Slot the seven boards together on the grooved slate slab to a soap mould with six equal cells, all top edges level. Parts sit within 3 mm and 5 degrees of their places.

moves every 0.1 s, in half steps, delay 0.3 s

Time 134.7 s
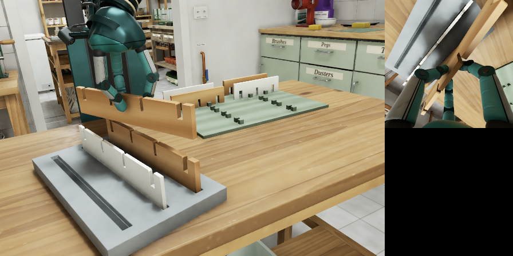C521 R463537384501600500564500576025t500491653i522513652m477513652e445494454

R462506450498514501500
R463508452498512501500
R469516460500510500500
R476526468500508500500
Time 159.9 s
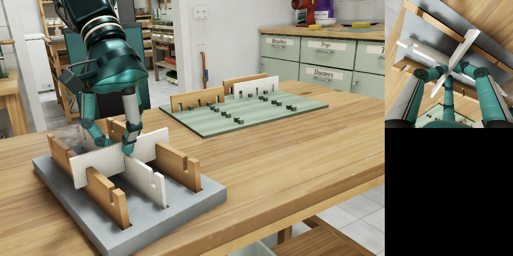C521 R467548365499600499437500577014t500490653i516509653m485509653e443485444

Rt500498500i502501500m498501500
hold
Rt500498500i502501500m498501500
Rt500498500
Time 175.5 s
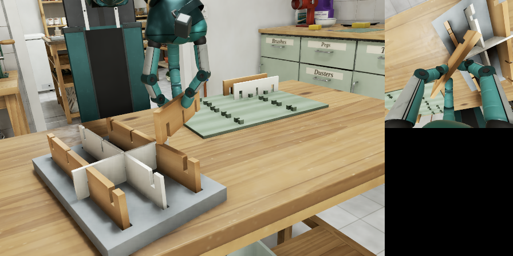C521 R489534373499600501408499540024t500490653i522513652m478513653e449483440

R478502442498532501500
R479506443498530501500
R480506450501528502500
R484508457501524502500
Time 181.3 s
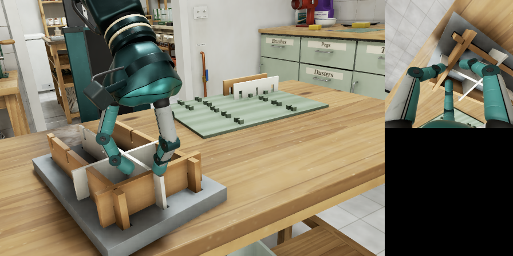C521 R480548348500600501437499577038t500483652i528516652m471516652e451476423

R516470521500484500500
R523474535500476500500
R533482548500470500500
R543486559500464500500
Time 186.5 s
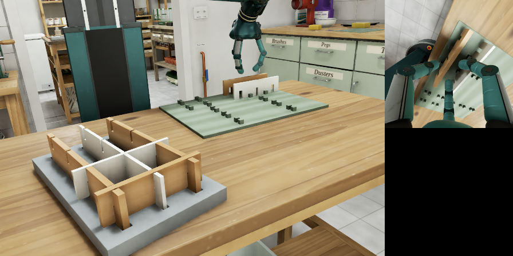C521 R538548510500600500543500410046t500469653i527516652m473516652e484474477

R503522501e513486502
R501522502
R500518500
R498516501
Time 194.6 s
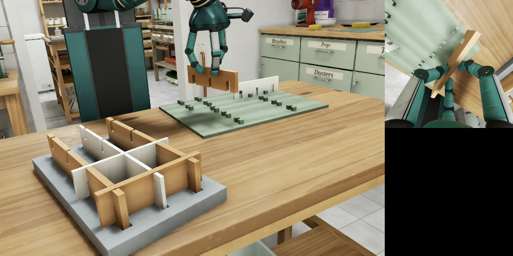C521 R505535443500600500419500441025t500490653i523513653m477513653e435487467

R452498453498538501500
R451500454498538501500
R448498457498536501500
R447498460498536501500
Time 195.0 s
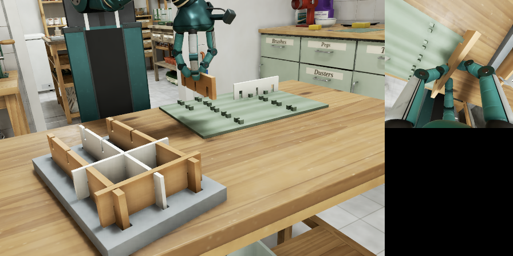C521 R495534433500600500406500465025t500490653i523513653m477513653e432486472

R448500462498538501500
R448500462498538501500
R446500463499536503500
R446500463499536503500
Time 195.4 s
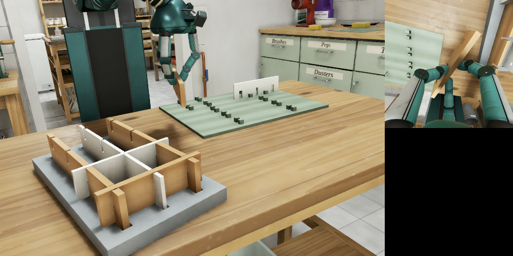C521 R484534424500600500400500492025t500490653i523513653m477513653e431486478

R445498461498536501500
R445496461498536501500
R445498464499538503500
R444502467499538503500
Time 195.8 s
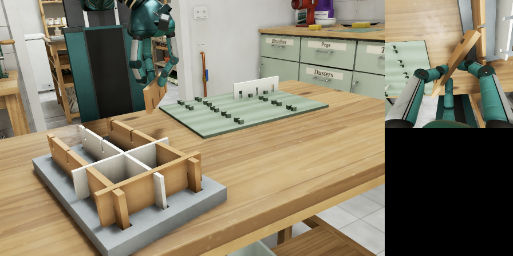C521 R473534416500600500402500519025t500490653i523513653m477513653e434485481

R441502466499536503500
R438502465500536500500
R439502467500536500500
R441504470499536503500
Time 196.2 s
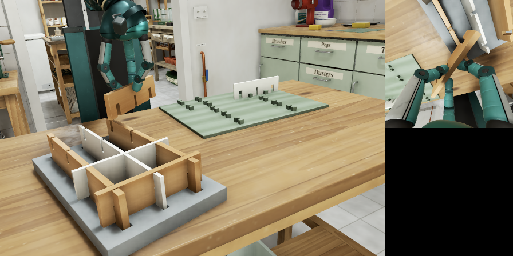C521 R461534409499600500410499545025t500490653i523513653m477513653e437485481

R446504475499534503500
R451504476499530503500
R460506480499524503500
R469508485501518502500
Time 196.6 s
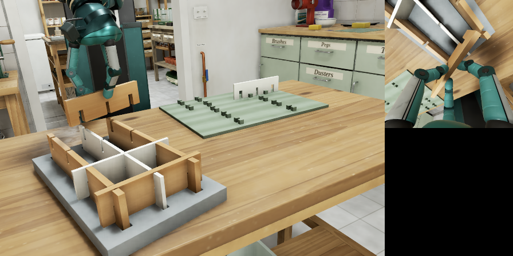C521 R448535402499600500425499566025t500490653i523513653m477513653e440486479

R476510490501512502500
R486510494500508500500
R494508497498504501500
hold
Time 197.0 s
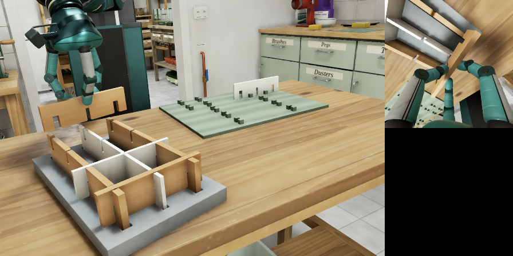C521 R441537399499600501435498576025t500490653i523513653m477513653e441486476

hold
hold
R500500500
R499504498503500501500
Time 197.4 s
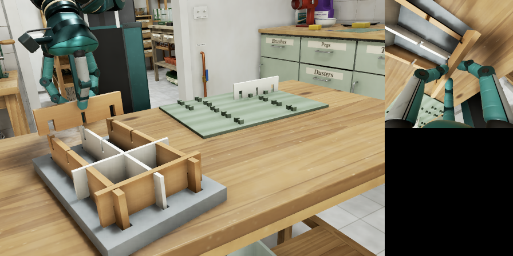C521 R440538398498600500437499578025t500490653i523513653m477513653e441486476

R498508496
R499510498
R498510501
R499510503
R498510501
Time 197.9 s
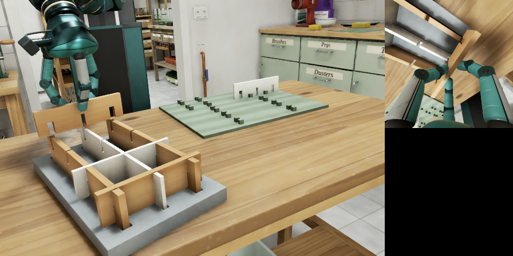C521 R440539398498600501437498578025t500490653i523513653m477513653e441486475

R500512500
R500512500
R500512500
R498510501
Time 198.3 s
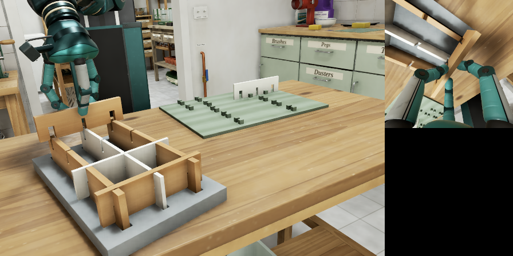C521 R440542398498600501437498578025t500490653i523513653m477513653e441486476

R498510501
R501508502
hold
hold
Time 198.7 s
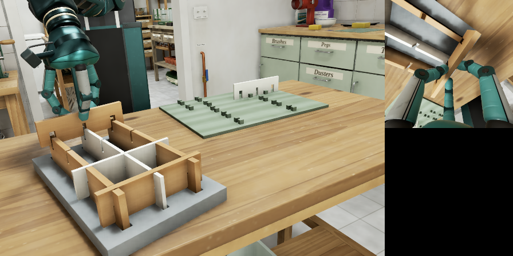C521 R439544398498600501437498578025t500490653i523513653m477513653e441486476

hold
R499502498
R501506497499500498500
R501508497
R500506500
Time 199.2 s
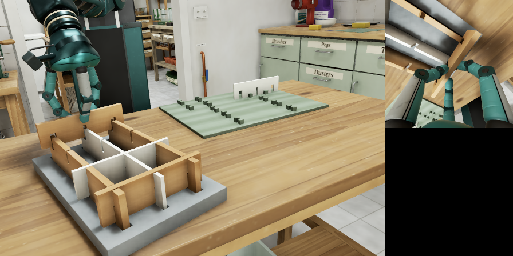C521 R440545398498600501437498578025t500490653i523513653m477513653e441486476

R500506500
R500508500
R500508500
R500506500
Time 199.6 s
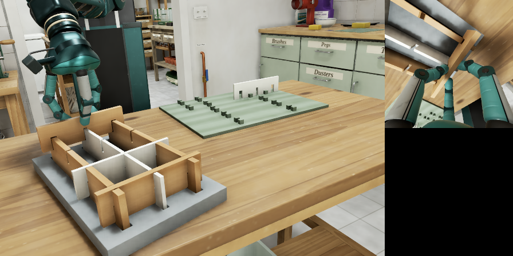C521 R440546398499600501437498578025t500490653i523513653m477513653e441486476

R500504500
hold
hold
Rt500498500i502501500m498501500
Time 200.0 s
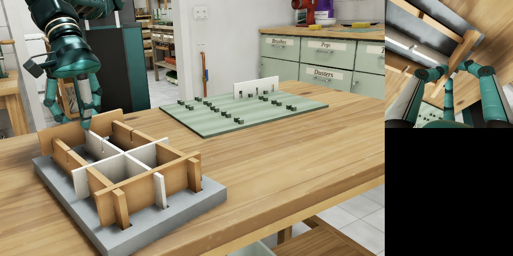C521 R440548398499600501437498578025t500490653i523513653m477513653e441486476

hold
Rt500498500
Rt500498500i502501500m498501500
Rt500498500
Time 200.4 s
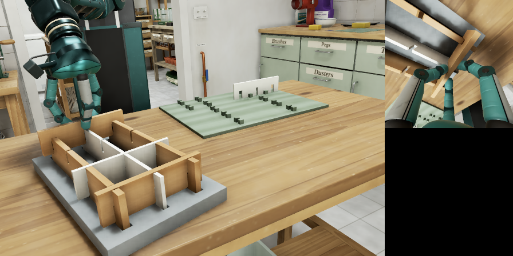C521 R440548398499600501437498578028t500488654i524514653m476514653e441486476

Rt500498500m498501500
Rt500498499i502501499
Rm498501499
Rt500498500i502501500
Rt500498499i502501500m498501500
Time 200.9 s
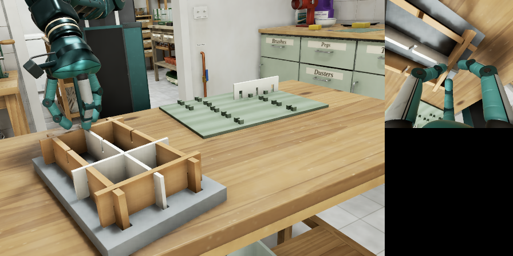C521 R440548398499600501437498578033t500486653i526515653m474515653e441486476

hold
Rt500498499
R502498499t500489501i496498500m504498500
R504486500500496500500t500486501i499499500m501499500
R508476502500492500500
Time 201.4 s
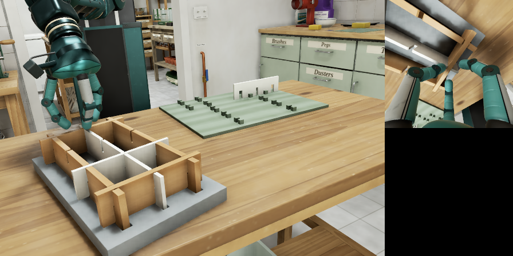C521 R440548398499600501437498578038t500483652i528516652m472516653e441486476

R519472510500486500500
R532476517501478497500t500498500
R542482523501468497500
R549486528501464497500
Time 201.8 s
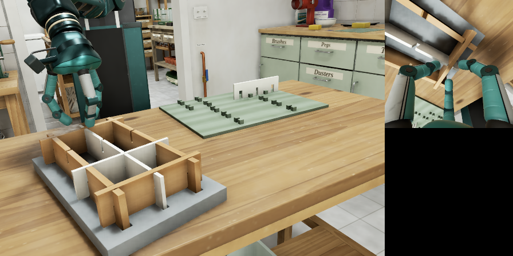C521 R441544398498600501434498575044t500470653i527515652m473515653e441486477

R554492530499462498500
R557496531500462500500
R557498531502462499500
R556496533501462497500
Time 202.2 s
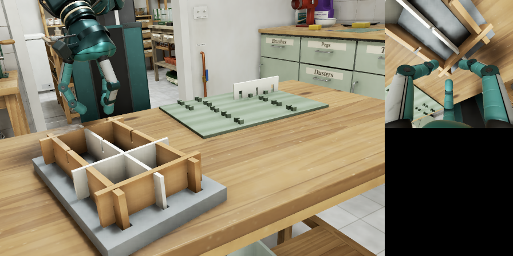C521 R450541403500600501418499558046t500469653i527515652m473516653e440486480

R555496534501460497500
R555496534502462499500
R554498533502462499500
R554500533501462497500
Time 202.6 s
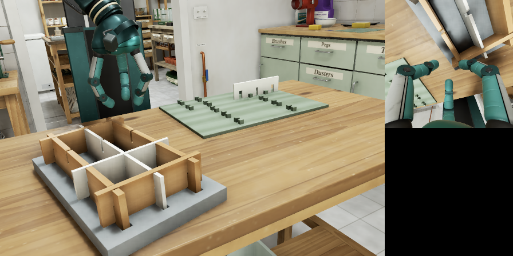C521 R462540410500600500405499532046t500469653i527516652m473516653e437485481

R553500535501462497500
R552500538499462498500
R553498540500462500500
R553498540502462499500
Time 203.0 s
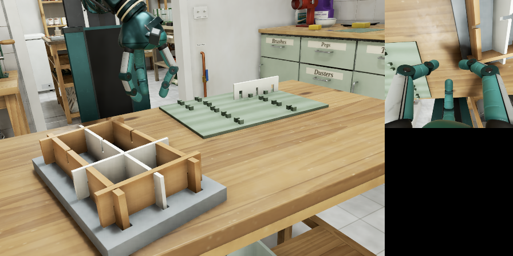C521 R474540418500600501400500504046t500469653i527516652m473516653e433486480

R554498542502462499500
R552500543501460497500
R549500542501462497500
R548502543502462499500
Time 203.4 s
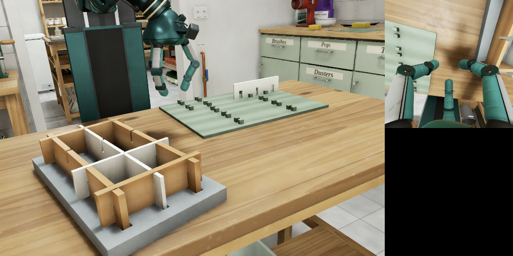C521 R485539426499600500403499476046t500469653i527516652m473516653e431486476

R547502545502462499500
R548502547502462499500
R549502549502462499500
R547504550502462499500
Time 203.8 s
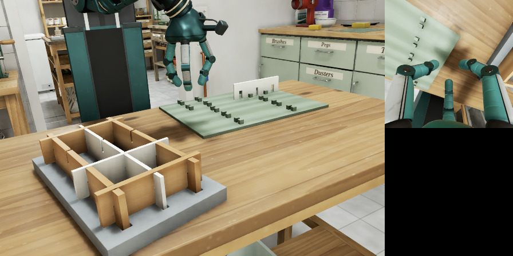C521 R496540435499600500414499449046t500469653i527516652m473516653e433487471

R546504548502462499500
R544504549502462499500
R543504552502460499500
R544502553502462499500
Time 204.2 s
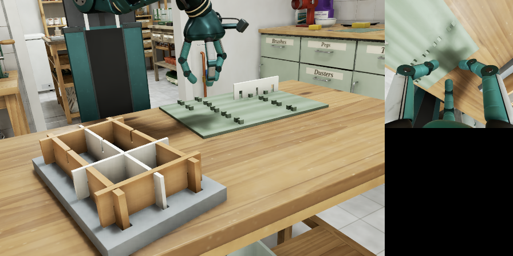C521 R505540446499600500431500427046t500469653i527516652m473516653e438487466

R548500556502462499500
R548500556502462499500
R547500554502462499500
R545502555502462499500
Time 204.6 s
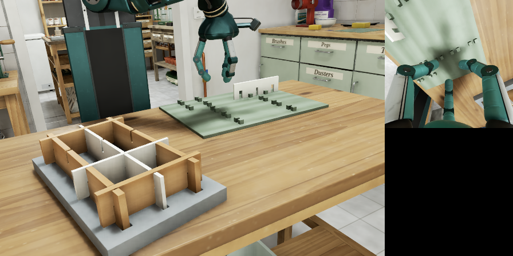C521 R515541457499600500455500411046t500469653i527516652m473516653e447487462

R542502557502462499500
R539502556502462499500
R538504555500462500500
R540506554500460500500
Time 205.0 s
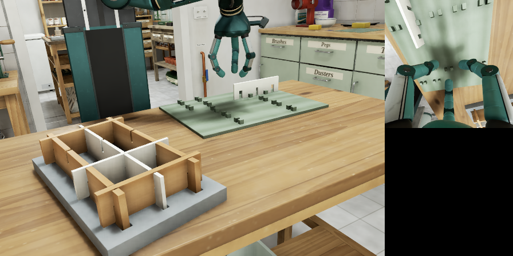C521 R525541469499600500481500402046t500469653i527516652m473516653e458485462

R540508554502460499500
R540508554502462499500
R536510551502466499500
R534512547502470499500
